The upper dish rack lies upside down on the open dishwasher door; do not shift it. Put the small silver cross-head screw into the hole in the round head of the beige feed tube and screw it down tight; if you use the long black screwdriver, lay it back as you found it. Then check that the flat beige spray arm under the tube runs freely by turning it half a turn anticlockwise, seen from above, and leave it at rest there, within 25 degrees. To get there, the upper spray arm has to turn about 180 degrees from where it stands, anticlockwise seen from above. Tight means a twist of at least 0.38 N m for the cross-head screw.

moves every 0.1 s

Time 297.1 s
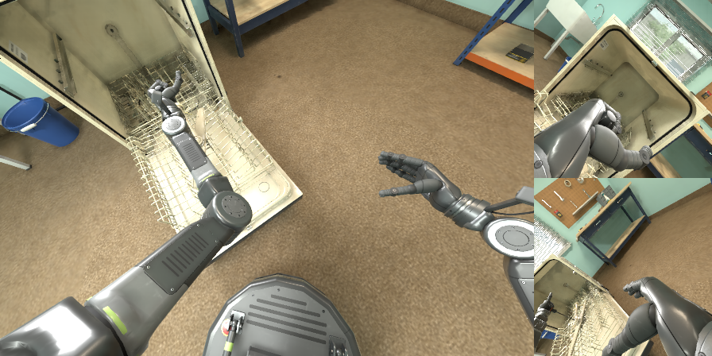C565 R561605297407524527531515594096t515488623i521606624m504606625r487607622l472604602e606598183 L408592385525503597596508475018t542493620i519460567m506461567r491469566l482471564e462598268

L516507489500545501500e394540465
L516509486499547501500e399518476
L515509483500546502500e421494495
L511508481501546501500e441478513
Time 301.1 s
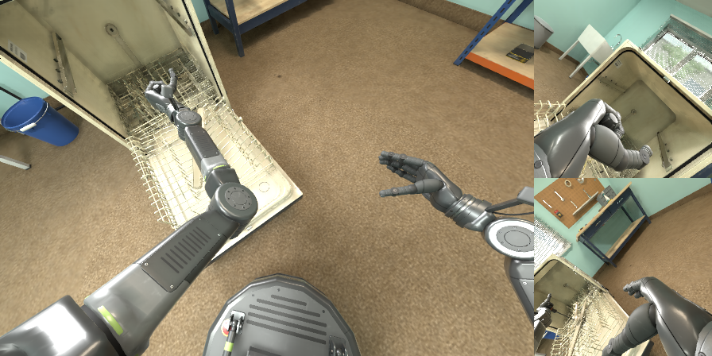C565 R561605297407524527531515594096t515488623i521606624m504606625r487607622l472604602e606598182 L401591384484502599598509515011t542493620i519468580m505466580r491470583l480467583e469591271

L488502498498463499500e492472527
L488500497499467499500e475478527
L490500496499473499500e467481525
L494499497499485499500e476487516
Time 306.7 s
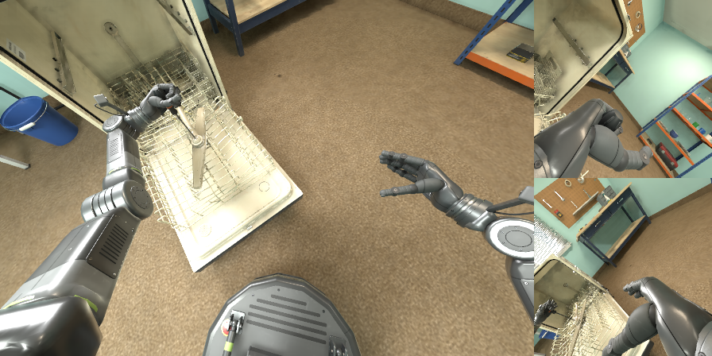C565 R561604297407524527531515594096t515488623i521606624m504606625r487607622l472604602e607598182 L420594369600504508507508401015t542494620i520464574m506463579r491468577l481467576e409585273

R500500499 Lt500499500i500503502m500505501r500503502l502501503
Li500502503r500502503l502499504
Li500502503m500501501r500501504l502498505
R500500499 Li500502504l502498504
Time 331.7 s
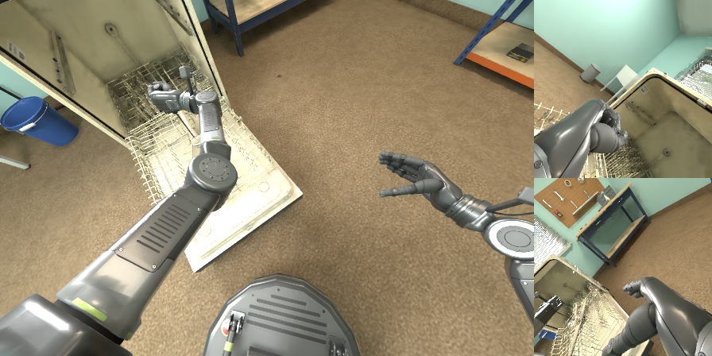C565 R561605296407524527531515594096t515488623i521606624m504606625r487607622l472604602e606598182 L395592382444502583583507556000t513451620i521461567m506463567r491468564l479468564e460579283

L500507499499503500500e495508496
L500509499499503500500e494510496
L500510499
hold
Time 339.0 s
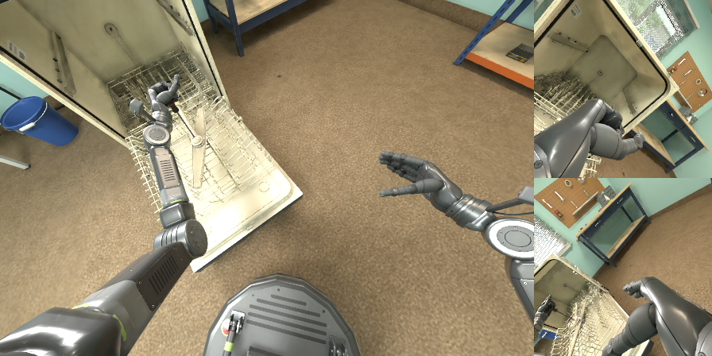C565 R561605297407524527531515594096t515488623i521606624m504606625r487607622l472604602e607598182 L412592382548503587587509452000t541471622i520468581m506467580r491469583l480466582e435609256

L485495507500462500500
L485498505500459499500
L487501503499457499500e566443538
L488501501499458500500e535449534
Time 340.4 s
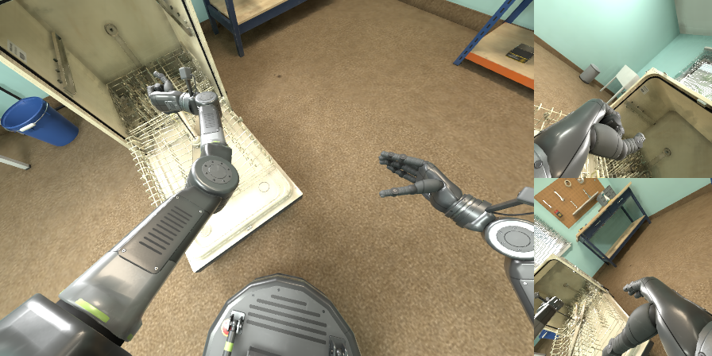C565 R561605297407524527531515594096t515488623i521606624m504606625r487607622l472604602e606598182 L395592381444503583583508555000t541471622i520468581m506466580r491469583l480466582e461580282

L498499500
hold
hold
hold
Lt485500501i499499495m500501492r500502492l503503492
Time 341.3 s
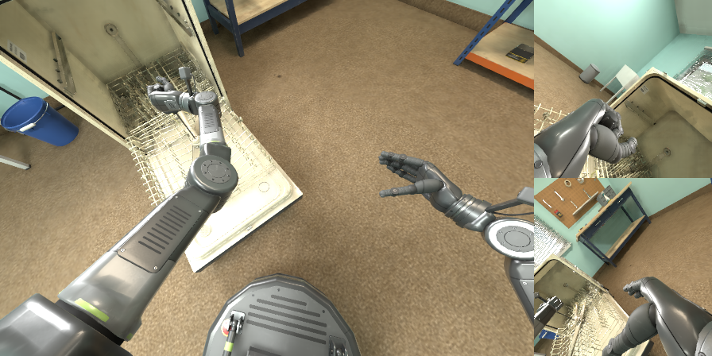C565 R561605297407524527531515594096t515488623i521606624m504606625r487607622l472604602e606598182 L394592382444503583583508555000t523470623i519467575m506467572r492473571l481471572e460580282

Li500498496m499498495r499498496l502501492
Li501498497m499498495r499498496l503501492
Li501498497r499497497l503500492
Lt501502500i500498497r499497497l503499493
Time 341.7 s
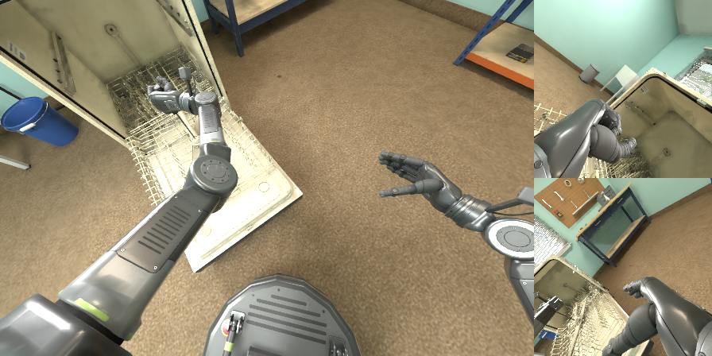C565 R561605297407524527531515594096t515488623i521606624m504606625r487607622l472604602e606598182 L394592382444503583583508555000t522470623i520464570m505465569r492471566l482472565e460580282

Lt501503500i500497497m500499496r499497497
Lt496504500i500497497
hold
Lt488500499i500498496r499497497
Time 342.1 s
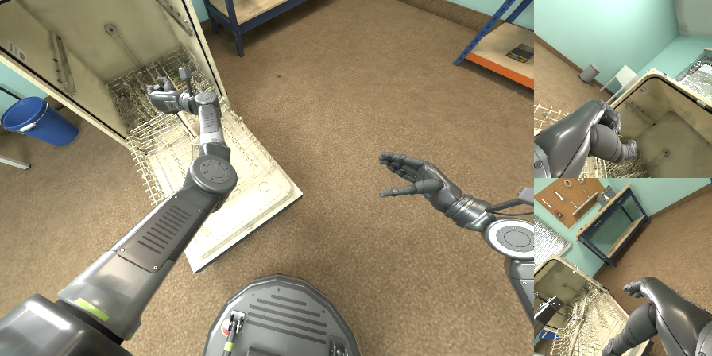C565 R561605297407524527531515594096t515488623i521606624m504606625r487607622l472604602e606598182 L394592382444502583583508556000t520473623i520462569m505465569r491470565l482471563e460580282

Lt495504500i501498495r499497498
Lt499486499i501499495r498497498
Lt505471493i501499494r498496499
Lt504470492
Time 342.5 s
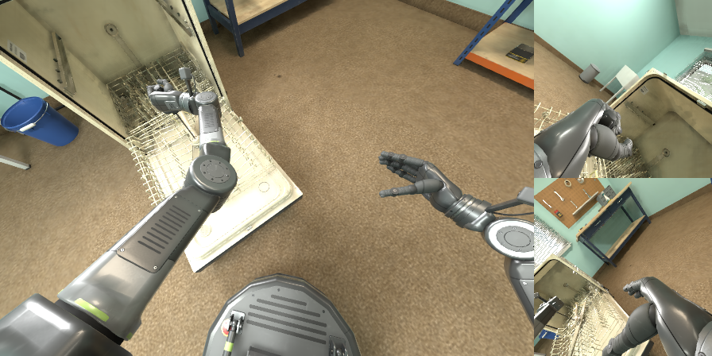C565 R561605297407524527531515594096t515488623i521606624m504606625r487607622l472604602e606598182 L394592382444502583583508556000t515462622i520462568m505465568r491469565l482471563e460580282

Lt505470486i500499493
Lt504471483i499499493
Lt503473482r499497498
Lt504475482
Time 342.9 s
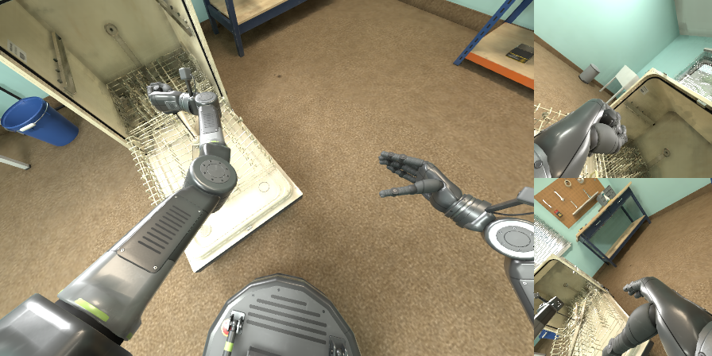C565 R561605297407524527531515594096t515488623i521606624m504606625r487607622l472604602e606598182 L394592382444502583583508556000t517443613i520461567m505465568r491469565l482471563e460580282

Li499500493r499497497
Li499500492
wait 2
L500502499
L500506499
L501508500499502499500e495506498
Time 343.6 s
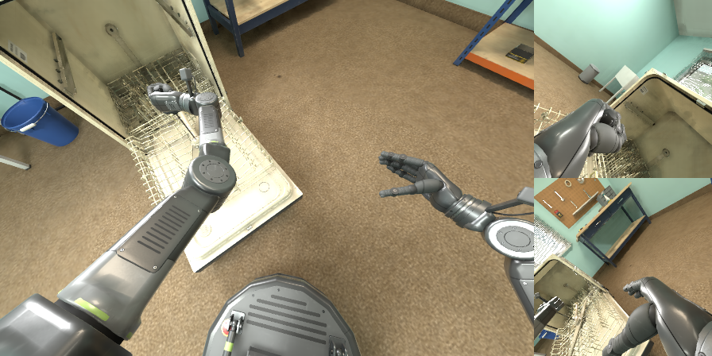C565 R561605297407524527531515594096t515488623i521606624m504606625r487607622l472604602e606598182 L394592382444502583583509555000t516441611i520461567m505465568r491468564l482471562e459580283

L503510501499507499500e501515491
L505511502499517499500e509529478
L510511503499527499500e512537469
L514510502500532500500
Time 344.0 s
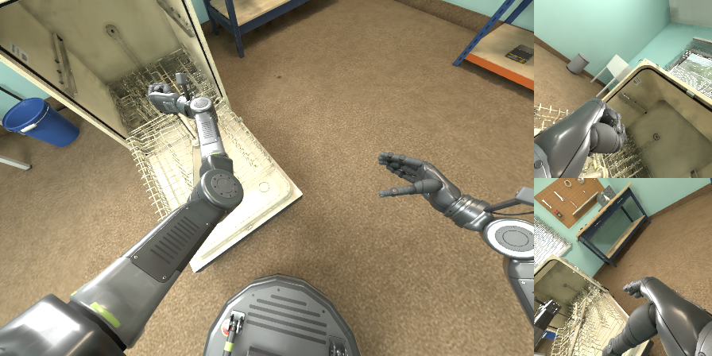C565 R561605297407523527531515594096t515488623i521606624m504606625r487607622l472604602e606598183 L397593385462504592592508537000t517441611i520461567m505465568r491468564l482471562e462588277

L516509501501533500500
L515509499501533500500
L514508497501534500500
L514508494501534500500e480525482
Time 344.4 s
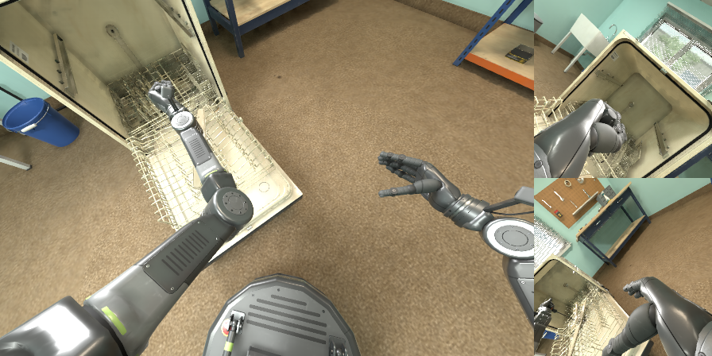C565 R561605297407523527531515594096t515488623i521606624m504606625r487607622l472604602e606598183 L405593386506504600599508494000t517440611i520460568m505465568r491468564l482471562e466594270

L512508493502534500500e455537475
L510508492502534500500e430544469
L511509491501534500500e411538466
L512510489501535500500e408524470
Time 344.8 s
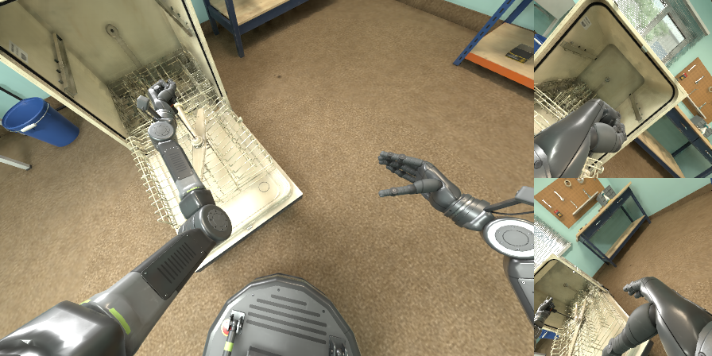C565 R561605297407524527531515594096t515488623i521606624m504606625r487607622l472604602e606598183 L411593384548504588587508452000t517440611i520460568m505465568r491468564l482471562e446606262

L512511487501536500500
L511512485501536500500
L509512485501535500500
L507512485501535500500
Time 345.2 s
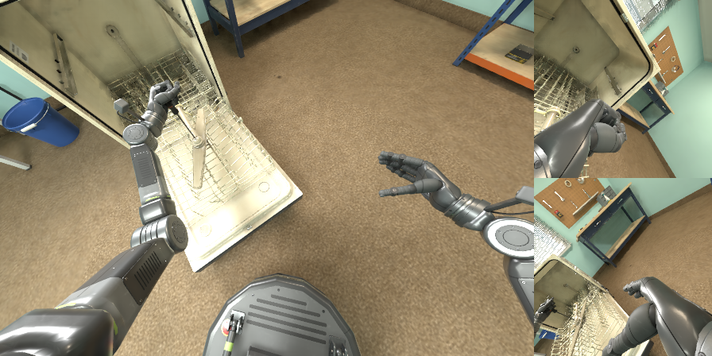C565 R561605297407524527531515594096t515488623i521606624m504606625r487607622l472604602e606598184 L418593378582505557557508418000t517440611i520460568m505465568r491468564l482471562e421605260

L505512485501535499500
L503512485501531499500
L502512486501528499500
L501512488501523499500
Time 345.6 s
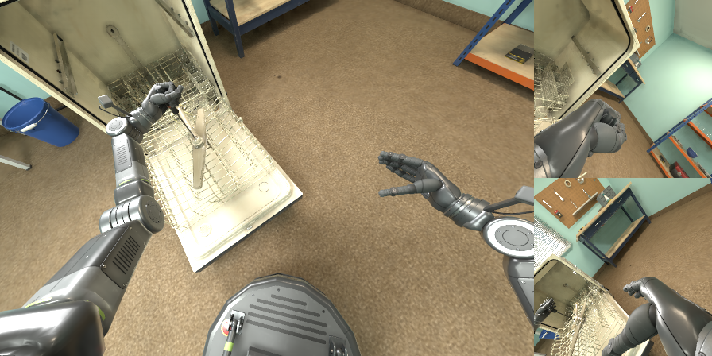C565 R561605297407523527531515594096t515488623i521606624m504606625r487607622l472604602e606598184 L420593372598505520519508402000t517440611i520460568m505465569r491468565l482471562e410592270

L500512491501515499500t501479484i500499495r499497496
L500512493501507499500t499478483i500499494r499498496
L500512495t498477482i500500493
Lt498477481r498498495
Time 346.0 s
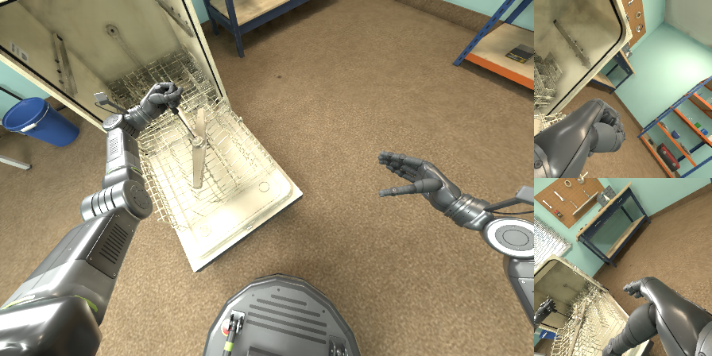C565 R561605297407523527531515594096t515488623i521606624m504606625r487607622l472604602e606598184 L420593370600505509508508401000t515438610i521459568m505465569r491468564l482471562e408585274

Lt498476480i499500493
Lt496482487i499503497m500501503r499501500l502500503
Lt505525513i499504501m501499508r499499509l501498509
Lt514535515i500505500m501498510r499499509l500498509
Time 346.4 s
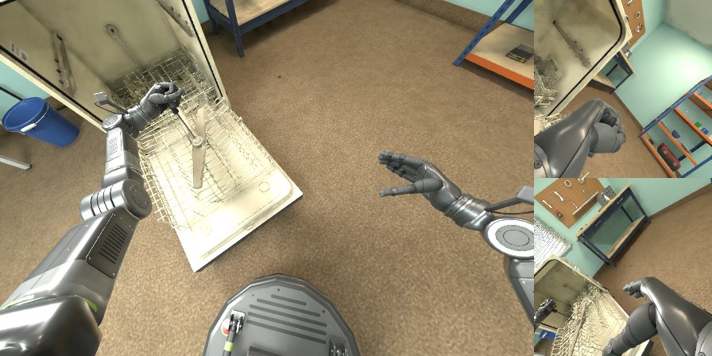C565 R561605297407524527531515594096t515488623i521606624m504606625r487607622l472604602e606598183 L420594370599506509508508401000t516448617i520461571m505465573r491468570l482471568e408585274

L500511496t517537513i500505499m502498510r500498510l500497509
Lt514523505i501504501m501500506r500501506l500497508
Lt505501501i500502504m500503503r501502504l501498506
L501497497t499490499i500500507m499503501r500503503l501500504
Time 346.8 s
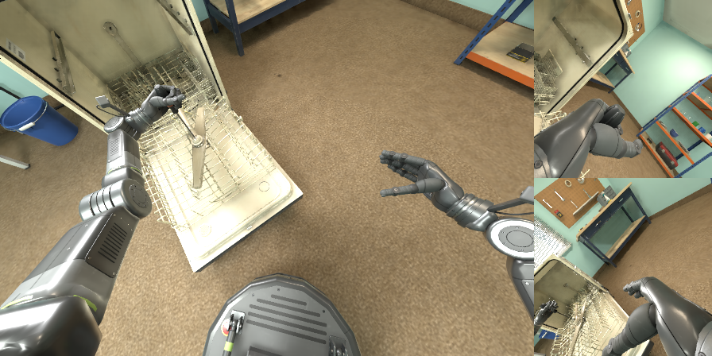C565 R561604296407524527531515594096t515488623i521606624m504606625r487607622l472604602e607598182 L420595369600504507507508401000t531475625i521466572m506465581r491469578l480469578e408584274

R500501499 Lt498489499i499499507r500502503l501500504
Lt500492499i499501505m500501499r500501503l501499505
Lt502495499i499502503r500500502l500498504
Li500503502m500500499
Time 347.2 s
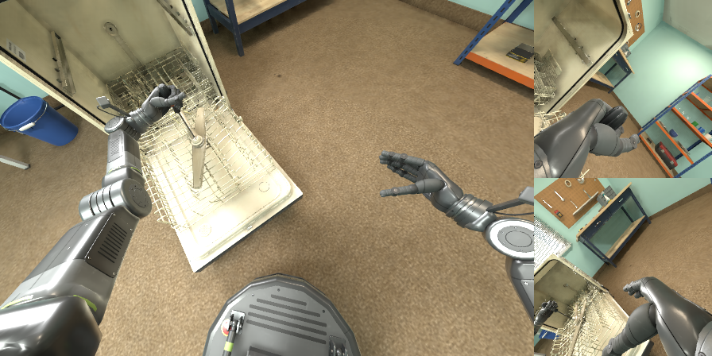C565 R561604296407524527531515594096t515488623i521606624m504606625r487607622l472604602e607598182 L421595369600504507507508401000t531467625i520466578m506467581r491470582l479468583e408584274

Lt502498499i500503502
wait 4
L501500498
Lt501497500
hold
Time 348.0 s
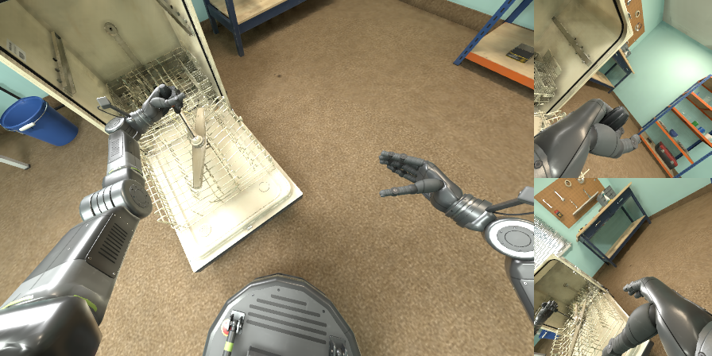C565 R561604297407524527531515594096t515488623i521606624m504606625r487607622l472604602e607598182 L421596369600504507507508401000t532468624i520467579m505467580r491470582l479468583e408584274

hold
L499498503500491500500
L498497506500482500500
L498496507500477500500
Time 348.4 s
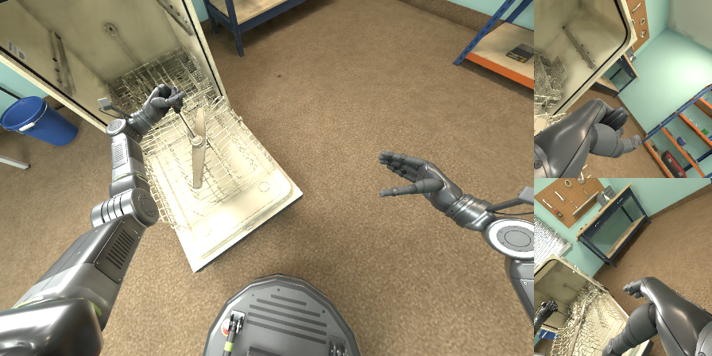C565 R561605297407524527531515594096t515488623i521606624m504606625r487607622l472604602e607598182 L420596371598504519518508402000t532469625i520467579m505467580r491470582l479468583e411592269

L497495508500475500500
L495496511500468500500
L492498515500459499500
L490497513501458499500
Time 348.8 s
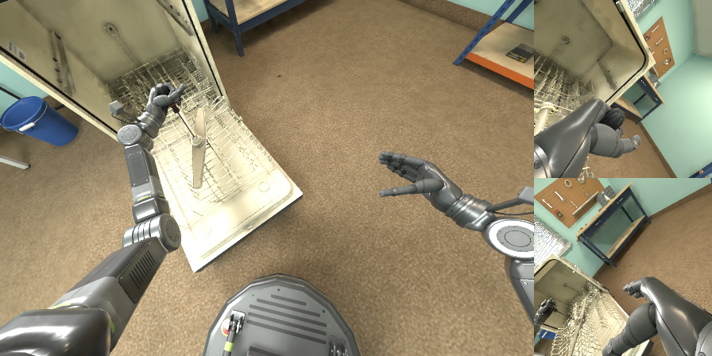C565 R561605297407524527531515594096t515488623i521606624m504606625r487607622l472604602e607598182 L417594377580505559559508419000t532470625i520467579m505467580r491470582l479468583e421605257

L490495509501464500500e538514491
L490493507501469500500e552504505
L489493507502468500500e576491519
L486495507501463500500
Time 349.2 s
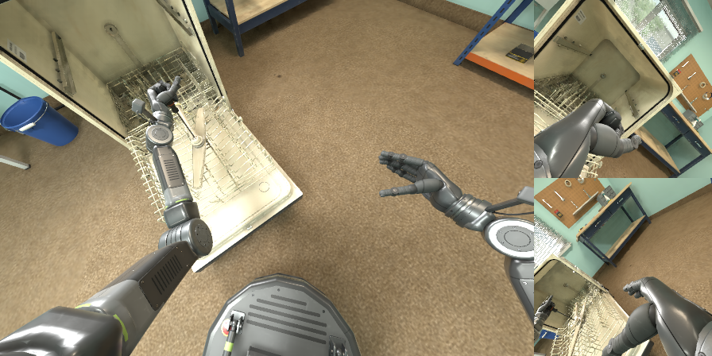C565 R561605297407524527531515594096t515488623i521606624m504606625r487607622l472604602e607598182 L411592382544503590589509456000t532470625i520467579m505467580r491470582l479468583e442608258

L485497506500458499500
L486500504499457499500
L488501502499458499500e537449535
L489501500498462499500l500499500e507464528
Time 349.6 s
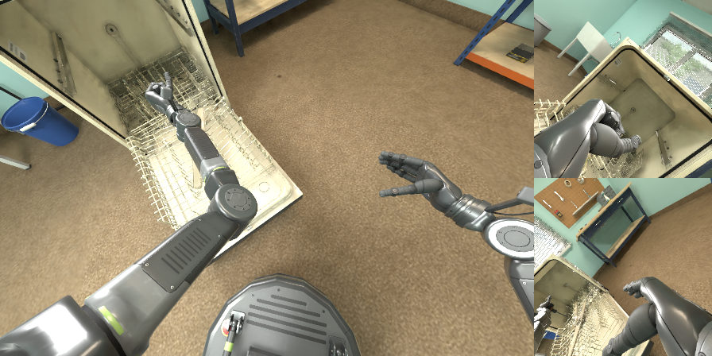C565 R561605297407524527531515594096t515488623i521606624m504606625r487607622l472604602e606598182 L401591383487501599599509513000t532470625i520467579m505467580r491470582l479468583e470589272

L489502497498466499500e486476525
L489500497499469499500e470479527
L491500497499476499500e467482524
L495500498499487499500e479488515
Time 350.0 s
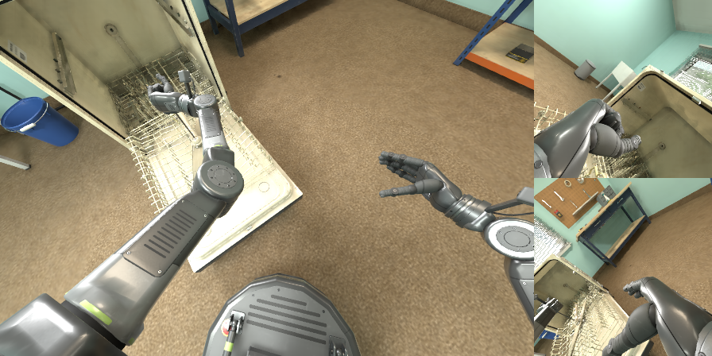C565 R561605297407524527531515594096t515488623i521606624m504606625r487607622l472604602e606598182 L395592381447503584584508553000t532470625i520467579m505467580r491470582l478467583e462581281

hold
hold
hold
hold
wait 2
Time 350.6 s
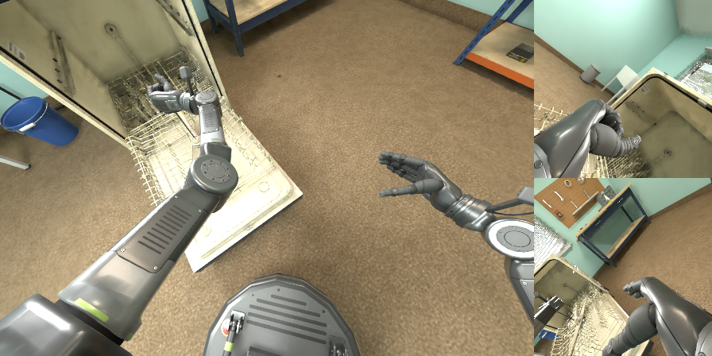C565 R561605297407524527531515594096t515488623i521606624m504606625r487607622l472604602e606598182 L395592381444503583582508556000t532470625i520467579m505467580r491470582l478467583e460580282

L499499500
hold
hold
hold
Lt490495500i500499495m500499494r500500494l501502494
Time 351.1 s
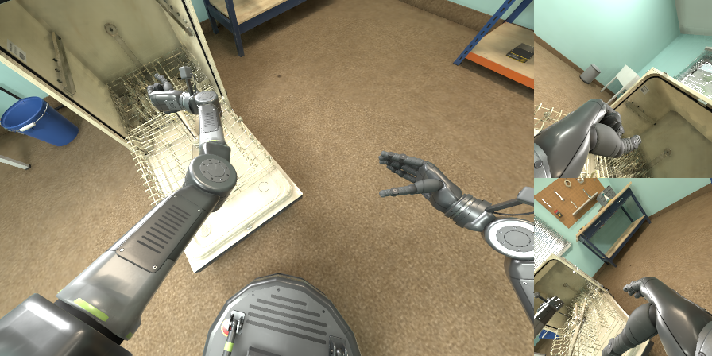C565 R561605297407524527531515594096t515488623i521606624m504606625r487607622l472604602e607598182 L395592382444503583583508556000t532469625i520467579m505467580r491470582l478467583e460580283

Lt483494500i499499495m500501492r500503489l502505491
Lt485494499i499499494m500500492r500503490l502504491
Li500499495m500499494r500501492l502503491
Li501499494m500498495r500499495l502500494
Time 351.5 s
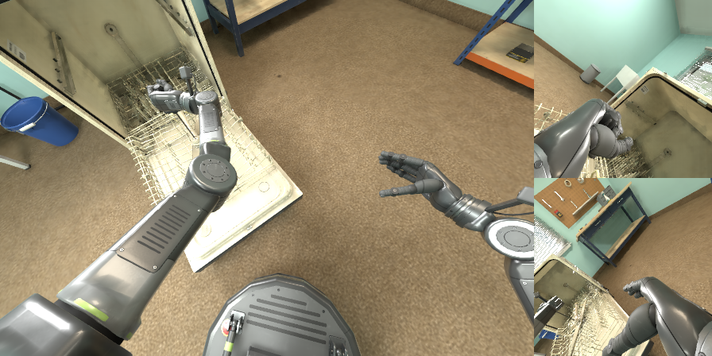C565 R561605297407524527531515594096t515488623i521606624m504606625r487607622l472604602e606598182 L395592382444503583583508556000t516464625i519464574m505466571r491472570l480472571e460580283

Li501499495m500498496r500498496l502500494
Li500499496m500498496r500498496l502499494
Li500498496m501498496r500497496l502499494
Li500498496m501498495l502499495
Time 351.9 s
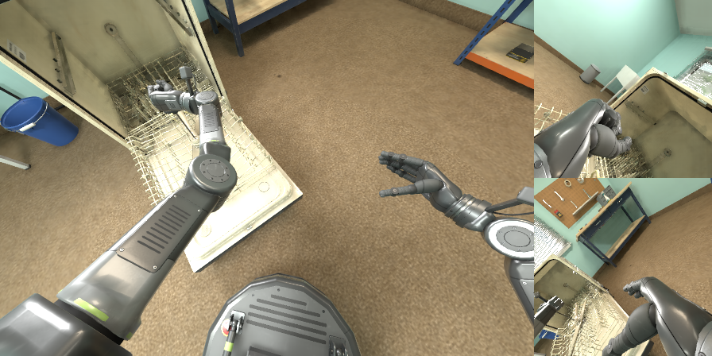C565 R561605297407524527531515594096t515488623i521606624m504606625r487607622l472604602e607598182 L395592382444503583583508556000t515463624i520463569m506464568r491469565l481471564e460580283

Li500498496r499497497l502498495
Li500498496m500497496l503497496
Lt500499500r498497497l502497497
hold
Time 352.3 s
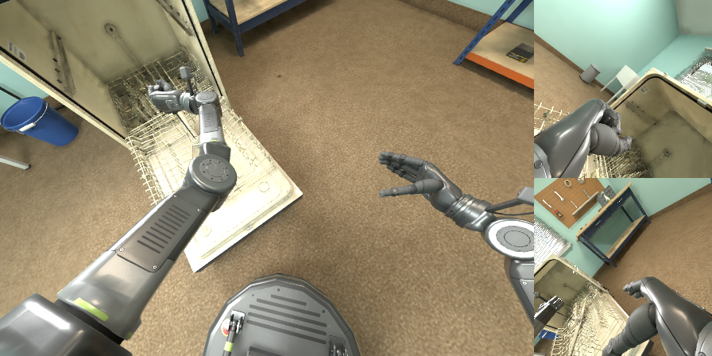C565 R561605297407524527531515594096t515488623i521606624m504606625r487607622l472604602e606598182 L395592382444503583583508556000t515463624i520462567m506463567r491468564l481469563e460580283

Lt501514500i501497497m499496497r499497496
Lt500508501m499496498
Lt502486497r499498495
Lt504470492m500497497r499498494
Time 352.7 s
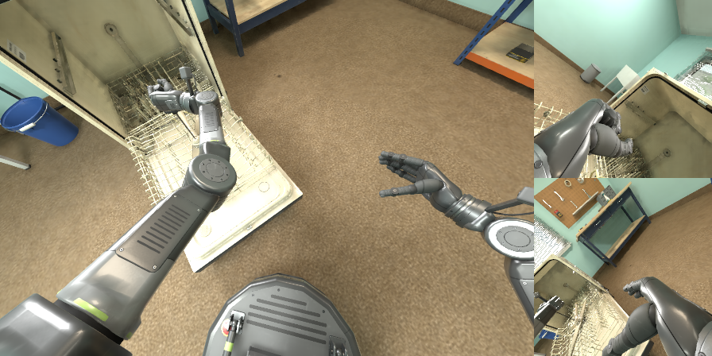C565 R561605296407524527531515594096t515488623i521606624m504606625r487607622l472604602e606598182 L395592382444502583582507556000t516461624i520461567m505462568r491467564l481469563e460580283

Lt505467487i500498496m500498496r499499493
Lt506470483m500498495
Lt505476483i500499494m501498494r499499493
Lt505478483i499499493m501498494
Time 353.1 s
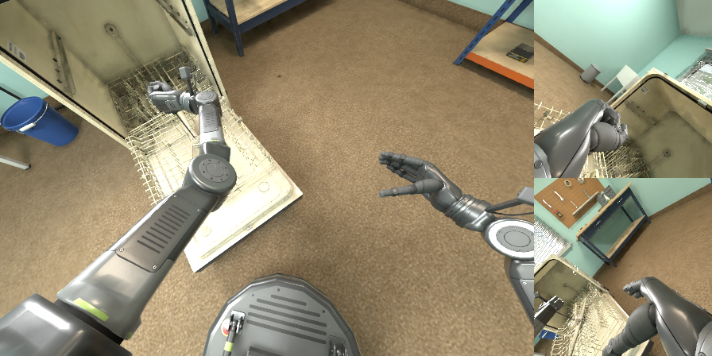C565 R561605296407524527531515594096t515488623i521606624m504606625r487607622l472604602e606598182 L395592382444502583582508556000t520441614i521459567m506463567r491468563l481469563e460580283

Lt504479484
Lt504480484
Lt504480484m500498495r499498494
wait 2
L499502499
L499506499499501500500
L500509500499503500500
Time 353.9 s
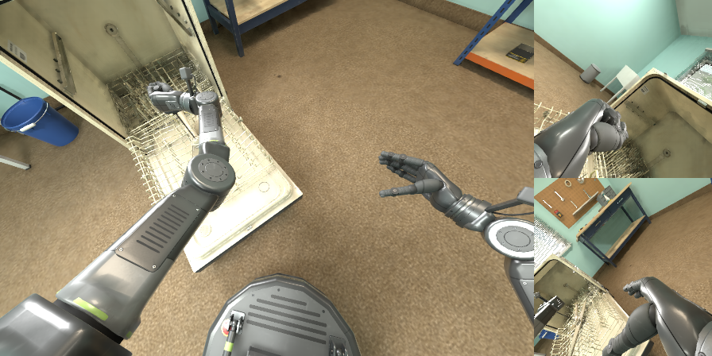C565 R561605297407524527531515594096t515488623i521606624m504606625r487607622l472604602e606598182 L394592382444502583583508556000t520439611i521459567m506463566r491468563l481469563e459580283

L502511501498508500500e500516490
L506511502498517500500e508531477
L511510503499527500500e511540467
L515509502500532501500e512537466
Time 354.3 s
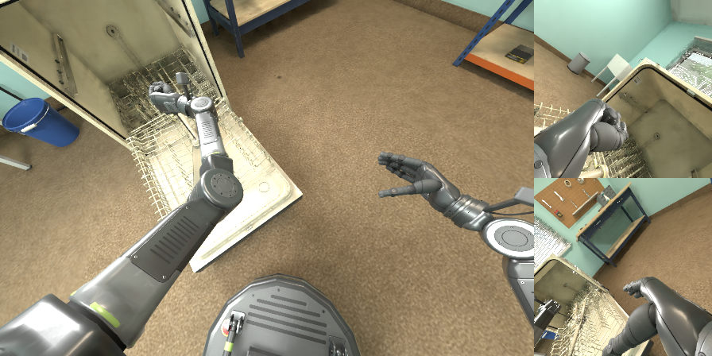C565 R561606297407523527531515594096t515488623i521606624m504606625r487607622l472604602e606598183 L397593385462504592592507537000t520439611i521459567m506463566r491467563l481469563e462588277

L516509500501533501500
L514509498501534501500
L513508496501534501500
L512507494501534501500e479526481
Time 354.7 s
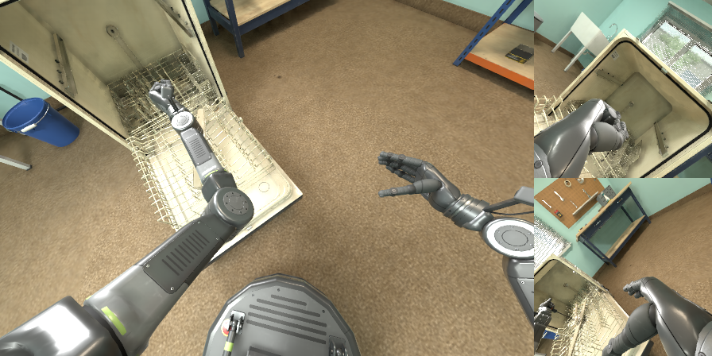C565 R561605297407523527531515594096t515488623i521606624m504606625r487607622l472604602e606598183 L405593386506504600600508494000t520439611i521459567m506463566r491467563l481469563e466594270

L511507493502534501500e454537476
L509506492502534501500e429544469
R499497500 L511507491502535501500e410539466
L512508489501535501500e406524470
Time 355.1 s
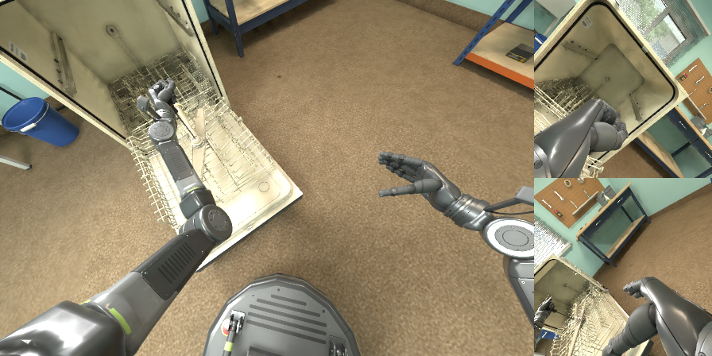C565 R561605297407524527531515594096t515488623i521606624m504606625r487607622l472604602e606598183 L411592383548503588588508452000t521439611i521459567m506463566r491467563l481469563e446606262

L512509487500536501500e420506482
L510510485500536501500e441492497
L509511485501536501500
L507511485501537501500
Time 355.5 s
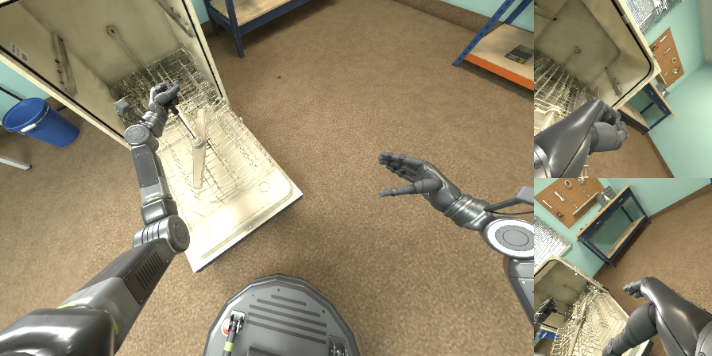C565 R561605297407523527531515594096t515488623i521606624m504606625r487607622l472604602e606598184 L418593379581503558558507419000t521438611i521459567m506463567r491467564l481469564e422605260

L505512485501536501500
L502512485501533500500
L501512486501529500500
L500512487501525501500
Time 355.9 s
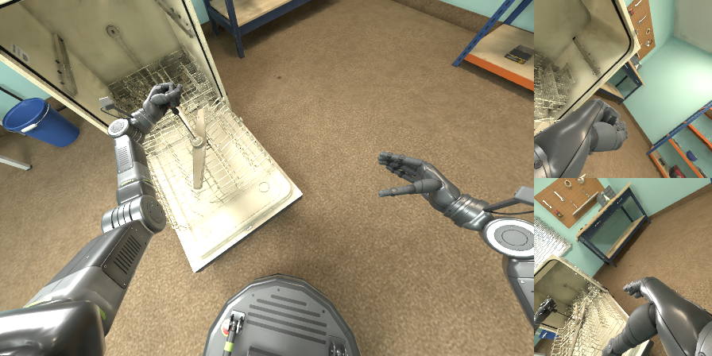C565 R561605298407523527531515594096t515488623i521606624m504606625r487607622l472604602e606599184 L420593373598503522521508403000t521438611i521458567m506462567r491467565l482469564e411592270

L500512489500517501500
hold
L500511494500505501500
hold
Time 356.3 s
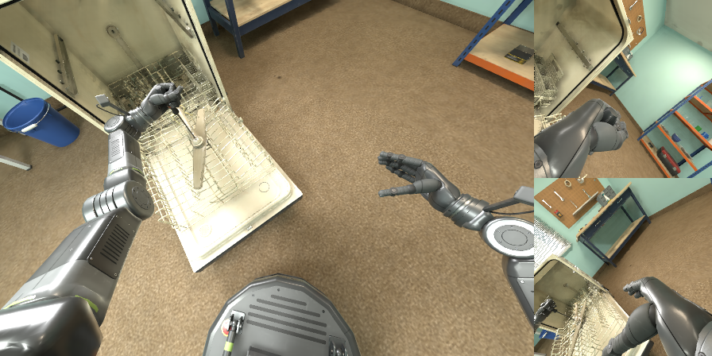C565 R561605297407523527531515594096t515488623i521606624m504606625r487607622l472604602e606599184 L420593371599503511511508401000t521438611i521458568m506462568r491467565l482469565e409586274

hold
hold
hold
hold
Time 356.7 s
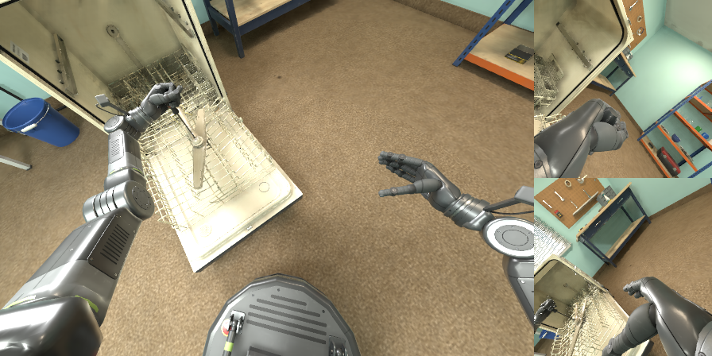C565 R561605297407523527531515594096t515488623i521606624m504606625r487607622l472604602e606598184 L420593371599503511511508401000t521438611i521458568m506462568r491467565l482469565e409586274

hold
hold
hold
L500511495
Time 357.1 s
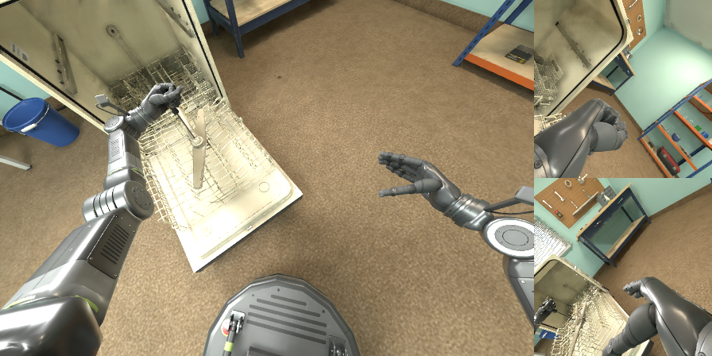C565 R561605297407523527531515594096t515488623i521606624m504606625r487607622l472604602e606598184 L420593371599503510510508401000t521438611i521459567m506463566r491468564l481469564e408586274

hold
Lt512511506i500502504m500500507r500500508l501498508
Lt512521510i500501505m500499509r500499509l501497509
Li500501505m500499509r500498509l501497509
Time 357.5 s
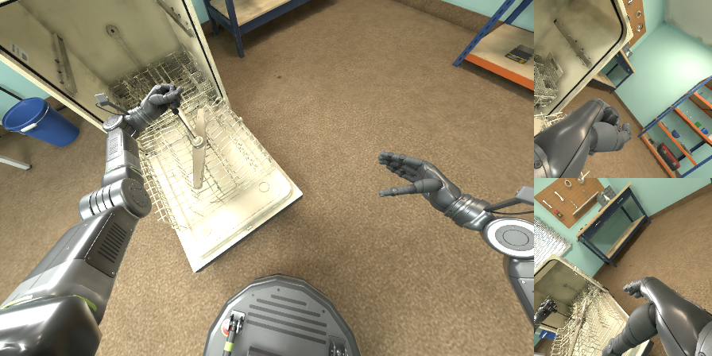C565 R561605297407524527531515594096t515488623i521606624m504606625r487607622l472604602e606598183 L420595370600505508508507401000t529448616i521460571m506463572r491468570l481468570e408584275

Lt503512505i500501505m500499508r500500507l501498507
Lt501505502i500501504m500502503r500502503l502500504
L501497497i499502503m500504501r500504502l502501503
Li499503502m500504501r500503502l501501503
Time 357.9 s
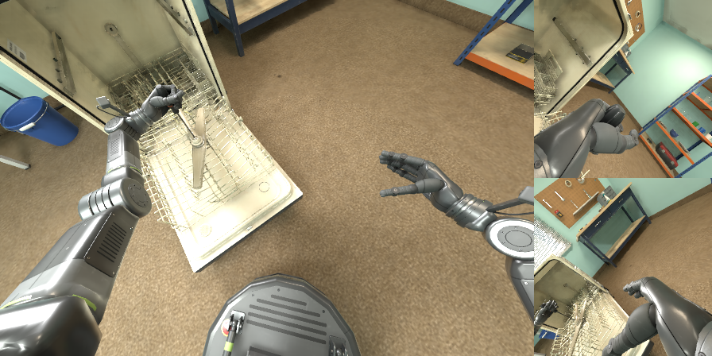C565 R561604297407524527531515594096t515488623i521606624m504606625r487607622l472604602e607598182 L420596369600504507507508401000t533460621i521462576m506465578r492468577l481468576e408584274

Li499504501r500502504l500499505
Li500504501r500501504l500498505
Li500503502m499500501
Li500503502
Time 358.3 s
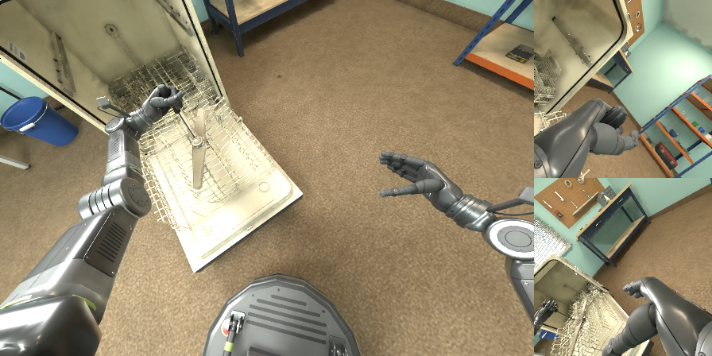C565 R561605297407524527531515594096t515488623i521606624m504606625r487607622l472604602e607598182 L420596369600504507507509401000t534462622i520465578m506467580r492470581l480467582e408584274

L501500498t499499500i500503502r499500501
Lt499499500
Lt499498501
Lr500499500
Lt499497501
Lt499497500
L501500498t499497500
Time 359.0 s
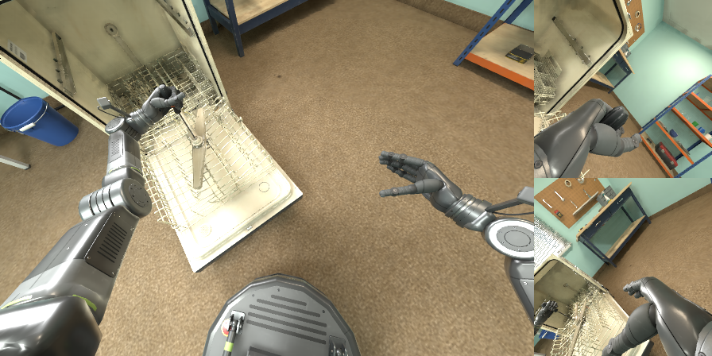C565 R561605297407524527531515594096t515488623i521606624m504606625r487607622l472604602e607598182 L420596369600504507507509401000t534468624i520467579m505467580r491469582l480467583e408584274

Lt499497500
hold
hold
hold
L500497503500492500500
